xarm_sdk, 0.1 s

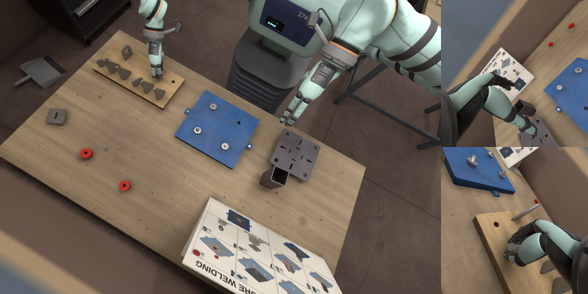R 415 -330 32, 0 0 -100, 92 40 0, 15, tips 13 27 103, 18 54 104, 3 56 105. L 458 121 293, 0 0 -100, -100 0 0, 81, tips 13 10 103, 18 -89 104, 3 -90 105. Base. Camera 773 46 690, -32 -5 -95, -49 86 12
right.set_servo_cartesian([414.6, -330.3, 32.2, -179.9, 0.1, 113.4])
right.set_gripper_position(163)
right.move_thumb(13.3, 26.7, 103.4)
right.move_index(18.2, 53.6, 104.4)
right.move_middle(2.9, 56.0, 104.8)
left.set_servo_cartesian([457.6, 120.8, 292.9, 179.9, 0.1, -89.9])
left.set_gripper_position(850)
left.move_thumb(12.7, 10.3, 103.3)
left.move_index(17.8, -89.0, 104.3)
left.move_middle(3.4, -89.5, 105.2)
base.move(0.0, 0.0, 0.0)

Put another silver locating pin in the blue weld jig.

right.set_servo_cartesian([414.6, -330.5, 32.2, -179.9, 0.1, 113.4])
right.set_gripper_position(5)
right.move_thumb(15.3, 45.9, 96.1)
right.move_index(17.3, 41.1, 100.0)
right.move_middle(3.5, 48.2, 102.1)
left.set_servo_cartesian([457.4, 120.7, 292.9, 179.9, 0.1, -89.9])
